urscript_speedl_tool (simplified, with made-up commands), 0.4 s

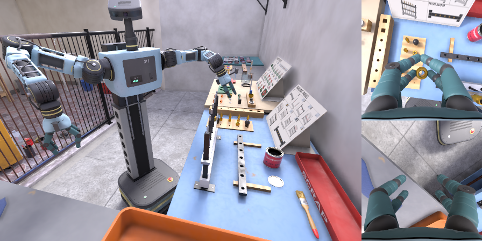R -458 396 556, 0 100 0, 85 0 53, 59, tips 19 -38 131, 19 37 131, -19 37 131, -19 -37 131. L 302 369 1019, 50 87 -8, -14 -1 -99, 0, tips 19 3 131, 19 -8 131, -19 -18 131, -19 19 131. Base. Camera 618, -1 47 88, 100 3 0

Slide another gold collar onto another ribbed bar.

right: speedl(in_tool([0.000, 0.000, 0.000, 0.00, 0.00, 0.00]), a=5)
right: rq_move(120)
right: set_thumb([0.000, 0.000, 0.000])
right: set_index([0.000, 0.000, 0.000])
right: set_middle([0.000, 0.000, 0.000])
right: set_ring([0.000, 0.000, 0.000])
left: speedl(in_tool([0.048, 0.150, -0.200, -0.10, 0.02, 0.19]), a=5)
left: rq_move(255)
left: set_thumb([0.000, 0.000, 0.000])
left: set_index([0.000, 0.000, 0.000])
left: set_middle([0.000, 0.000, 0.000])
left: set_ring([0.000, 0.000, 0.000])
set_base([0.000, 0.000, 0.000])
